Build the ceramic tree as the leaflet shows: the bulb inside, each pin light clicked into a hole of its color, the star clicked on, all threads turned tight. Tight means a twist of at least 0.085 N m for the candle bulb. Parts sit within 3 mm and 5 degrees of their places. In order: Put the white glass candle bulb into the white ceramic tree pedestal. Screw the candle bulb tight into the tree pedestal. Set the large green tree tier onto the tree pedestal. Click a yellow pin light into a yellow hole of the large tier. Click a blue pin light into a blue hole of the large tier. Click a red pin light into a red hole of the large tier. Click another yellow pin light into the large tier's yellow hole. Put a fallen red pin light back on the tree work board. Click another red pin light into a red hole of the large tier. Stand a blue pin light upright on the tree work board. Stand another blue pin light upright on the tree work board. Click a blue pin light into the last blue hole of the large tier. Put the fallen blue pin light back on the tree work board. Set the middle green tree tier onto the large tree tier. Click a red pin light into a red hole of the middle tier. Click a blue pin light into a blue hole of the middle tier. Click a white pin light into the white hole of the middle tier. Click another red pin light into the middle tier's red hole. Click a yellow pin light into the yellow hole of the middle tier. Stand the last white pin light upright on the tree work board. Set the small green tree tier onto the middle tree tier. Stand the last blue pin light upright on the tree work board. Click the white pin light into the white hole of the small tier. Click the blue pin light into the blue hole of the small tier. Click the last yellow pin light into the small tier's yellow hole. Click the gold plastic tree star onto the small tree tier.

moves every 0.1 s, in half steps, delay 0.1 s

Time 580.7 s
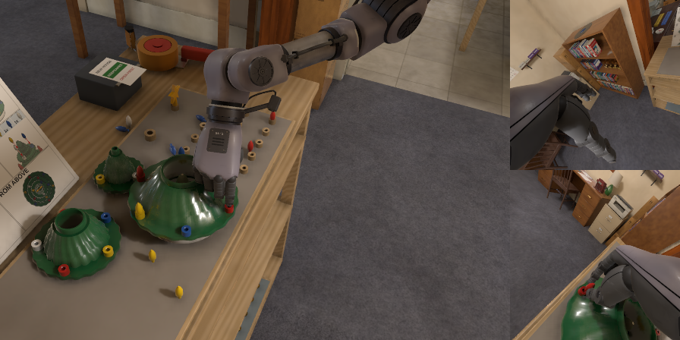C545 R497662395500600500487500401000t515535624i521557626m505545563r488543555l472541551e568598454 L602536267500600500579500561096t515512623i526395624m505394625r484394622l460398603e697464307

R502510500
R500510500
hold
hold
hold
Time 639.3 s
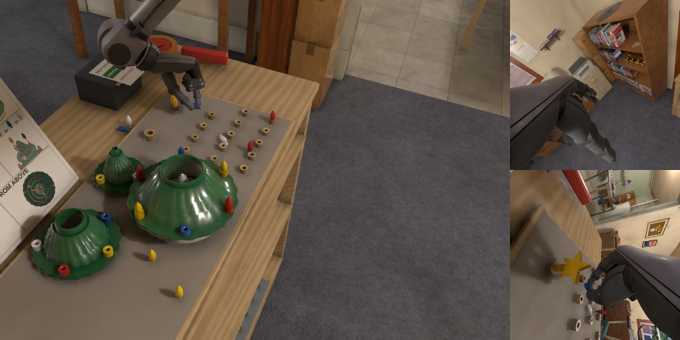C545 R476671476548577458570495571001t514535624i521557626m505544569r488541560l473539555e493576480 L587536250500600500560500580096t515512623i526395624m505394625r484394622l460398603e668464314

R500472500446464495500
R502474498444464495500
R506476494444464497500
R510476491444464497500
R513480487446464497500
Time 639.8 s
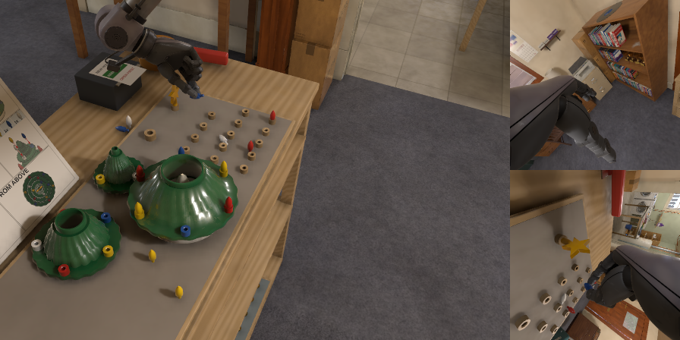C545 R477663475567550445544532584001t514535624i521557626m505544569r488541560l473539555e491569485 L587536249500600500560500580096t515512623i526395624m505394625r484394622l460398603e668464314

R515482485446462497500
R519486485446462497500
R521488485446464497500
R523490485446464497500
R525492485446464497500
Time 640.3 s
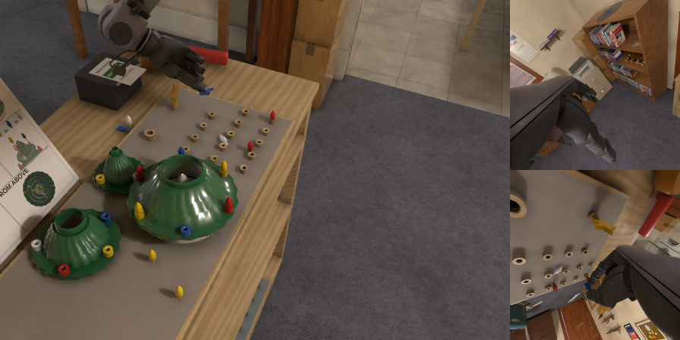C545 R482657471586522453519570569001t514535624i521557626m505544569r488541560l473539555e491566488 L587536249500600500560500580096t515512623i526395624m505394625r484394622l460398603e668464314

R527494486446464499500
R527496486446464499500
R530498490446462499500
R532502490444462499500
R532504496444462499500
